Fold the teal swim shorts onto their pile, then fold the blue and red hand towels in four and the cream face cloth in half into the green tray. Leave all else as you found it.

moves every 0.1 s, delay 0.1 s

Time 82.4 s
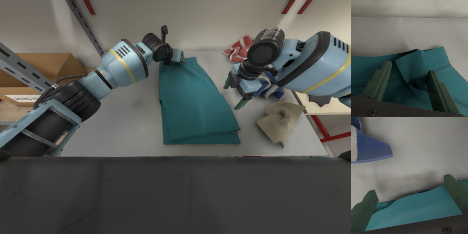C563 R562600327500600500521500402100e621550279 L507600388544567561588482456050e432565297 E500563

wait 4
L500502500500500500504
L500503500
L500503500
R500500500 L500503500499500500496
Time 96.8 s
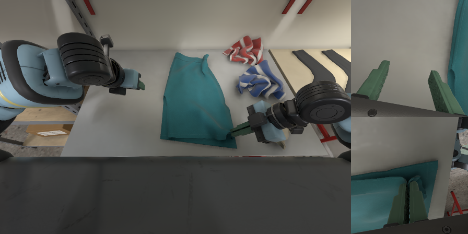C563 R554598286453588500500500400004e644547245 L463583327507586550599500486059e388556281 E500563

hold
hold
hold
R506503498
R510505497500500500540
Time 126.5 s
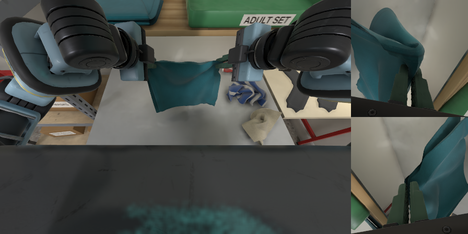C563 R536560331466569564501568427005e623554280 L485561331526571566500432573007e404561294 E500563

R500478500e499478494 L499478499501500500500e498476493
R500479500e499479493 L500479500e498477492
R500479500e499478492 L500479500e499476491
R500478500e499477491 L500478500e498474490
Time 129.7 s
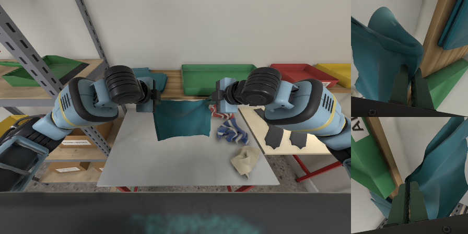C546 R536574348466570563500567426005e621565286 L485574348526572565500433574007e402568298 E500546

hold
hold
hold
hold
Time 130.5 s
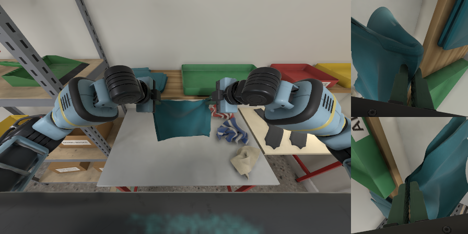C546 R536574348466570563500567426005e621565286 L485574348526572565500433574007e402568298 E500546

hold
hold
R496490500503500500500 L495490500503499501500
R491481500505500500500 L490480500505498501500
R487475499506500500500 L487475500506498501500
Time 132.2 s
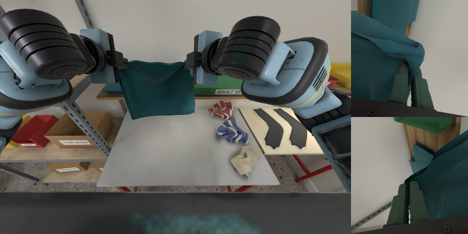C546 R511534349465540585500591458005e597549304 L460534349512542590499410543007e387551292 E500546

R475470502510501500500 L475470503510497501500
R476471503510500500500 L475470504510498501500
R476472503510500500500 L475472503510498500500
R476473503509500500500 L475473503509497500500
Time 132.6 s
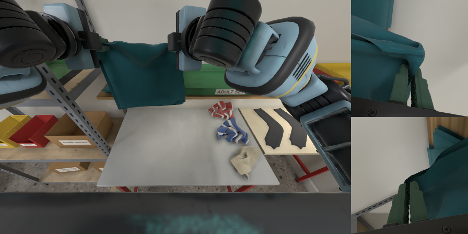C546 R500521350466527590500596471005e586542308 L449521350508529595500404529007e381548287 E500546

R476475503509500500500 L476476503509498501500
R477478503508500500500 L477477504508498501500
R479479503508500500500e483486501 L478479504508498501500
R481480503508500501500 L480480503507498500500
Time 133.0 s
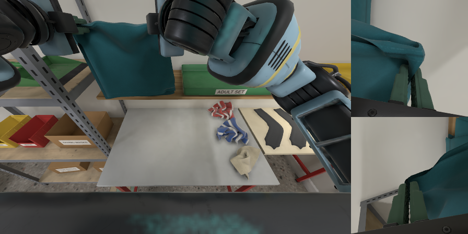C546 R490511352466516593500599483005e577536310 L439511352505517598500401517007e375547281 E500546

R483483503506500501500 L483484502506498500500
R490490501504500500500 L490490501504499500500
R497496500
L500499500
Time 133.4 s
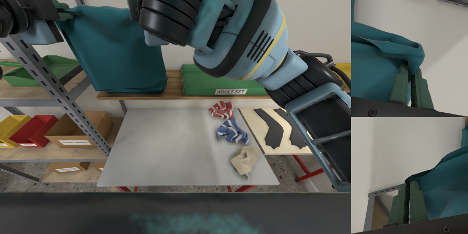C546 R483504353466508594500600491005e571532310 L432504353503509600499400509007e373546277 E500546

hold
hold
hold
hold
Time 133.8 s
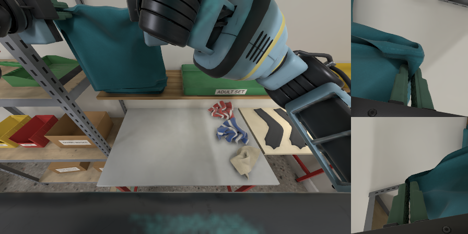C546 R483504353466508594500600492005e570532310 L431504353503508600499400508007e372546277 E500546

R501499500500500500500 L499500500
hold
hold
hold
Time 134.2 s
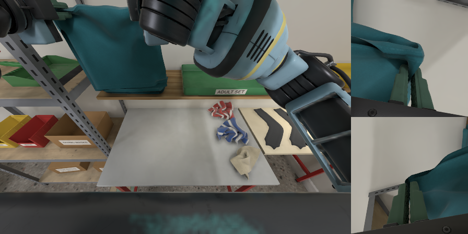C546 R483504353465508594500600492005e571532310 L431504353503508600499400508007e372546277 E500546

hold
hold
hold
hold
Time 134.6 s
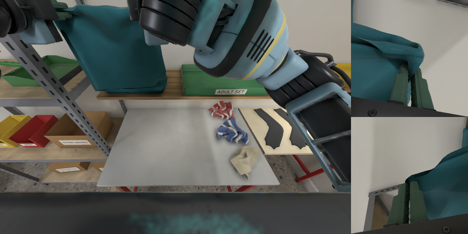C546 R483504353466508594500600492005e571532310 L431504353503508600499400509007e372546277 E500546

Le504505505
Le510515512
L501500500e516522517
Le519524518
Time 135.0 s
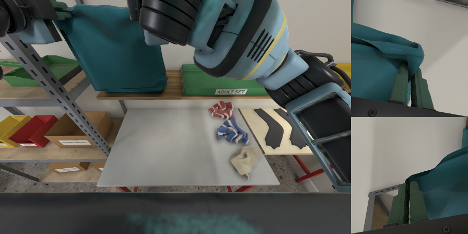C546 R483504353466508594500600491005e571532310 L431504352503509600499400509007e374549279 E500546

Le522524518
Le525524519
Le527523519
Le530522519
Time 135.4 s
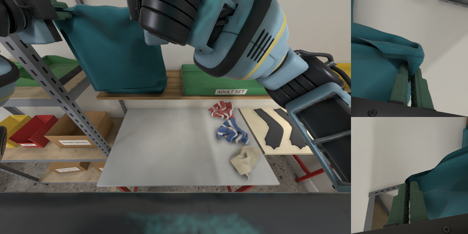C546 R483503353466508594500600492005e571531310 L431503352503508600499400508007e383560287 E500546

Le532520518
R500499499 L500500500e533518516
Le535516515
Le538515515
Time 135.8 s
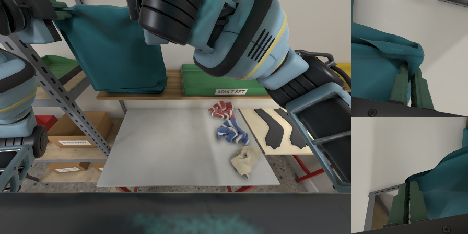C546 R483503352466508594500600492005e570531310 L431503352503508600499400508007e396569294 E500546

Le539512513
L501500500e540510512
Le531505508
L500500500500500501500
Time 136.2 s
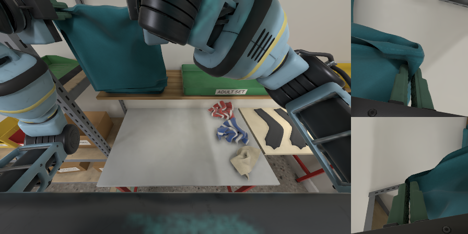C546 R483503352466508594500600492005e570531310 L431503352503508600499400508007e413574300 E500546

hold
L499500500
hold
hold
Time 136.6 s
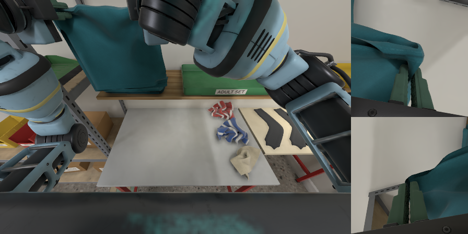C546 R483503352466508594500600492005e571531310 L431504352503508600500400508007e417575301 E500546

hold
hold
hold
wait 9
B505502500
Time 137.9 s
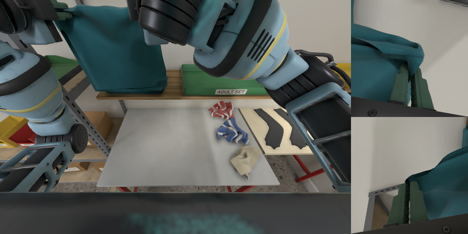C546 R483503352466508594500600492005e570531310 L431504352503508600500400508007e416575301 E500546

B517507501
B531512502
B540515502
B541515502
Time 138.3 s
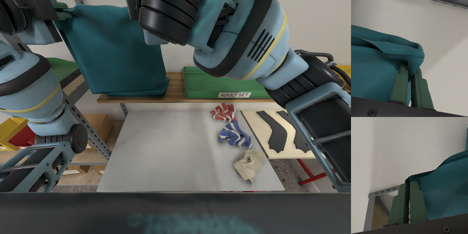C546 R483503352465507594500600492005e571531309 L431503352503508600500400508007e417575300 E500546

B532512502
B517506501
hold
hold
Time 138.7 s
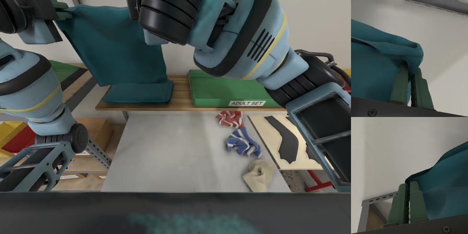C546 R483504353466508594500600491005e571531308 L431504352503509600500400509007e417575300 E500546

hold
hold
hold
hold
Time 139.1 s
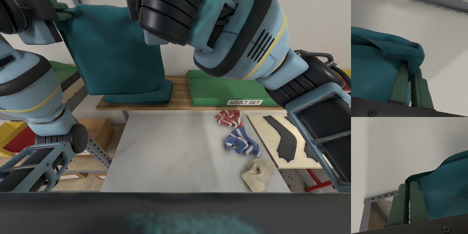C546 R483503352466508594500600491005e571531309 L431504352503508600500400508007e416575301 E500546

hold
hold
hold
hold
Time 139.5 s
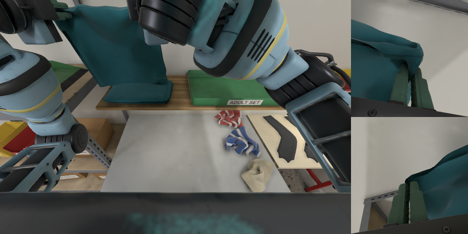C546 R483503352466508594500600492005e570531310 L431503352503508600500400508007e416575301 E500546

hold
hold
hold
hold
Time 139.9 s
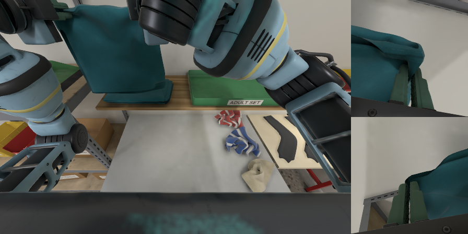C546 R483503352466508594500600492005e570531310 L431504352503508600500400508007e416575301 E500546

hold
hold
hold
hold
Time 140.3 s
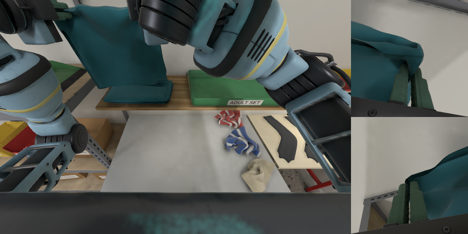C546 R483503352466508594500600492005e570531310 L431504352503508600500400508007e416575301 E500546

hold
hold
hold
hold
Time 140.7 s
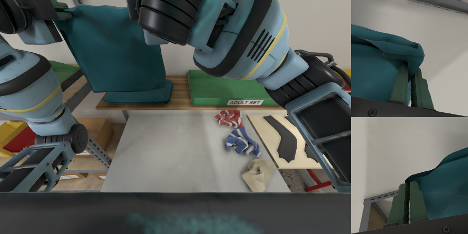C546 R483503352466508594500600492005e570531310 L431504352503508600500400508007e416575301 E500546

hold
hold
hold
hold
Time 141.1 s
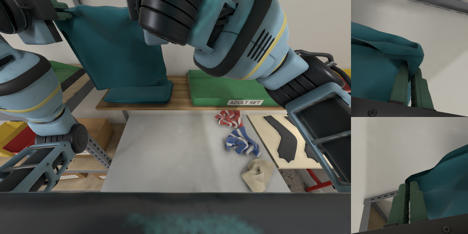C546 R483503352466508594500600492005e570531310 L431504352503508600500400508007e416575301 E500546

hold
hold
hold
hold
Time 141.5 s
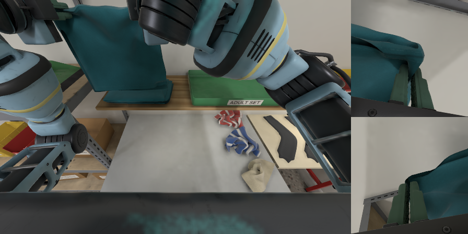C546 R483503352466508594500600492005e570531310 L431504352503508600500400508007e416575301 E500546

hold
hold
hold
hold
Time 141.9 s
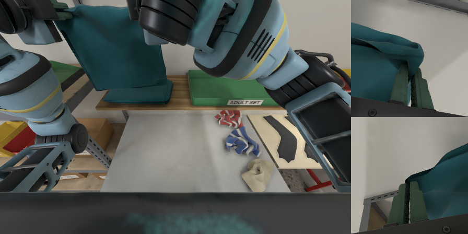C546 R483503352466508594500600492005e570531310 L431504352503508600500400508007e416575301 E500546

hold
hold
hold
hold
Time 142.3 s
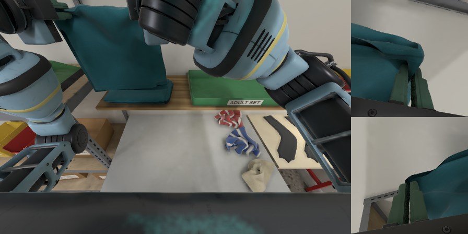C546 R483503352466508594500600492005e570531310 L431504352503508600500400508007e416575301 E500546

hold
hold
hold
hold
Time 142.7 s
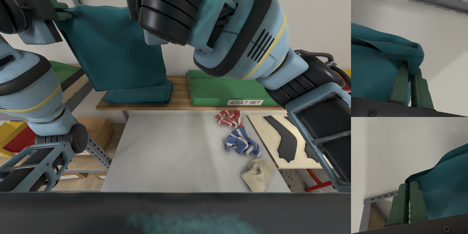C546 R483503352466508594500600492005e570531310 L431504352503508600500400508007e416575301 E500546

hold
hold
hold
hold
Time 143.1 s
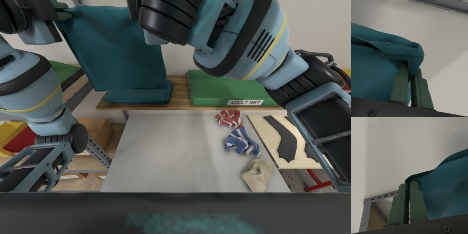C546 R483503352466508594500600492005e570531310 L431504352503508600500400508007e416575301 E500546

hold
hold
hold
hold
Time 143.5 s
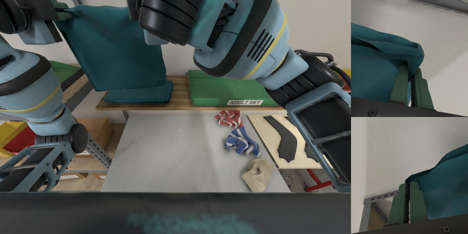C546 R483503352466508594500600492005e570531310 L431504352503508600500400508007e416575301 E500546

hold
hold
hold
hold
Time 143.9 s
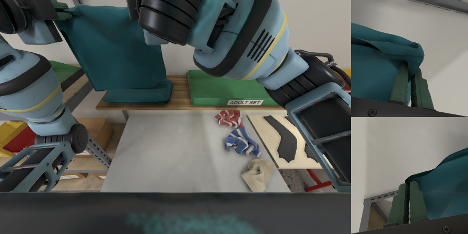C546 R483503352466508594500600492005e570531310 L431504352503508600500400508007e416575301 E500546

hold
hold
hold
R500500507 L501500507500500500500
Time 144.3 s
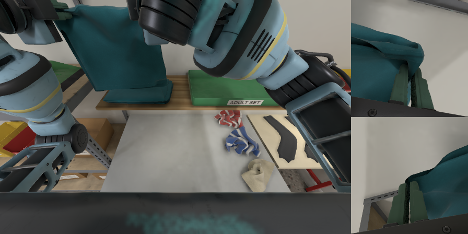C546 R483503352466508594500600492005e570531310 L431504352503508600500400508007e416575301 E500546

R501501514499500500500 L501501514499500500500
R501502517 L501502517
R501501518499500500500 L501501518499500500500
R501501519 L501501519499500500500
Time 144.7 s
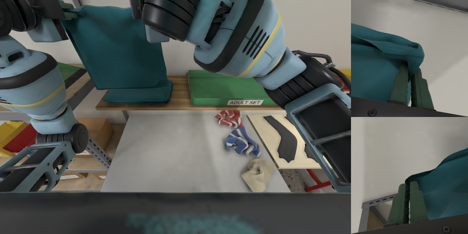C546 R483504358466509593500599490005e571532310 L432504358503510599500400510007e417575301 E500546

R501501519499500500500 L501501519499500500500
R501502520 L501502520499500500500
R501502521498500500500 L501502522498500500500
R501503522 L501503523e506496503
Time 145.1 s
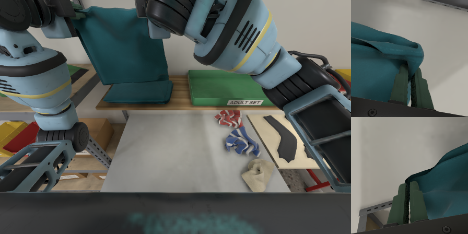C546 R483505367466511593500599488005e570533310 L432505367504512599500401512007e418574302 E500546

R501503523499500500500 L501502523499500500500e507496503
R501503524498501500500 L501503523498500500500
R501502524 L501502524
R500503525499500500500 L500503525499500500500
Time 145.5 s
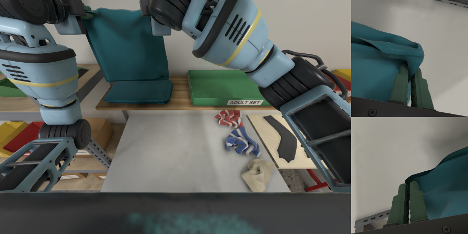C546 R484506378466515593500599484005e568533310 L432506378504516599500401516007e420572303 E500546

R500504526498500500500 L500503526498500500500
R501502526498500500500 L501502527
R501502527499500500500 L500503527499500500500
R500503528499500500500 L500503528499500501500
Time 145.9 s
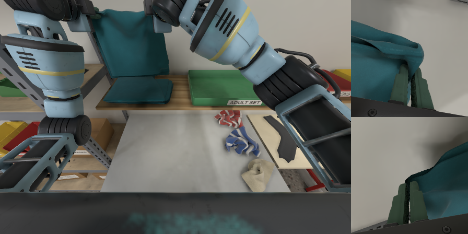C546 R484507389466517593500598482005e565533310 L433507390504518598500402518007e421568305 E500546

R500503528499500500500 L500503528499500501500
R500503528499500500500 L500504528498500500500e509488505
R500504527498500500500 L501504527
R501504526 L501505525499500500500
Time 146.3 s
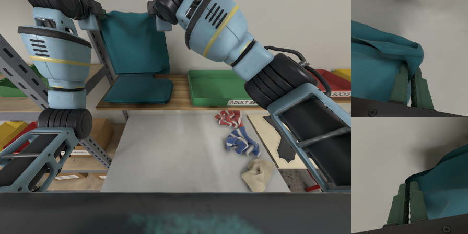C546 R484509402466520592500598479005e559532310 L433509402504521598500402521007e423563307 E500546

R500506524499500500500 L500507523499500500500
R500512519498500500500 L500512519499500500500
R500518514 L500518514498500500500
R500523504 L500523504
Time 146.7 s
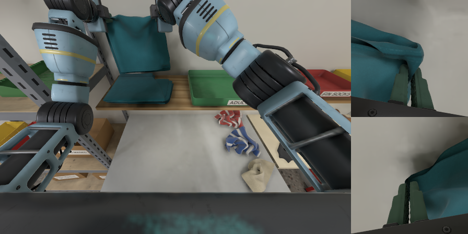C546 R484513412466522591500597476005e550530308 L433514412504523597500403523007e426559308 E500546

R500524495 L500524495
R501523489 L500523489
R500520485e519515504 L500520486
R500519483 L500519484
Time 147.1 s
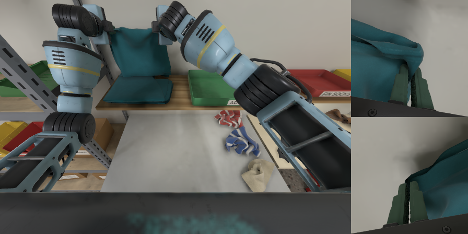C546 R484524409466522592500597477005e554537310 L433523410504524597500403524007e424567306 E500546

R500518483 L500518483
R500517484499500501500 L499517483
R500516484 L499516484
R500515484500500500500 L500515484
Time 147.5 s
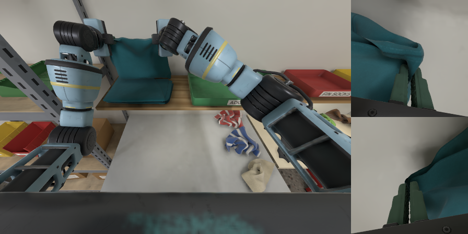C546 R484531402466522591499597476005e561544311 L432531402504524597500403524007e422577302 E500546

R500514485 L500514485e500518491
R499513486 L500513486
R500513487 L500513487
R500511487 L499511487
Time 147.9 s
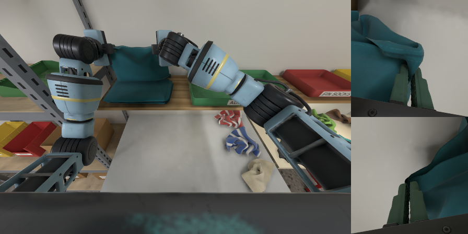C546 R484538396466522591500597476005e566549311 L433538396504524597500403524007e421585297 E500546

R500510488 L499510489
R500506493 L500506493
hold
L500500500
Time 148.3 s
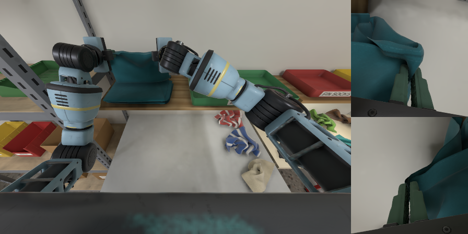C546 R484541392466522591500597476005e568553310 L433541392504524597500403524007e420590294 E500546

hold
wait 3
L501500500
hold
hold
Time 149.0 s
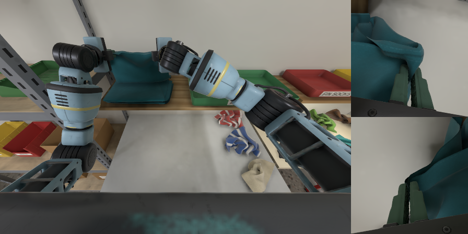C546 R484541392466523591500597476005e568553310 L433541392504524597500403524007e420590294 E500546

hold
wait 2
R500505494 L500504494
R500509489 L500509489
R500513485 L499512485
